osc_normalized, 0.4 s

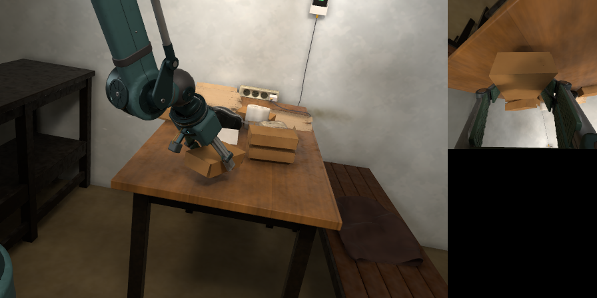R 703 159 76, 64 21 -74, -22 97 9, 94. Camera 46 -620 504, 61 70 -37, 78 -61 14

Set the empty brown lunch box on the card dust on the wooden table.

[0.044, -0.043, 0.013, 0.000, 0.000, 0.000, -0.09]
